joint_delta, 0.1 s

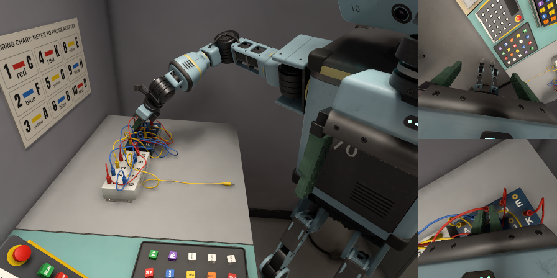R joints 80 101 -90 102 52 -52 78, 340 -707 84, 30 -48 -82, -84 -54 1, 11. L joints 126 21 -76 76 -75 114 -119, 486 115 416, 0 -1 -100, 0 -100 1, 110. Torso joints 487. Base. Camera 696 134 587, -56 -63 -53, -77 63 7

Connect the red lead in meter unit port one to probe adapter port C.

R494493492494491511512489 B500500500
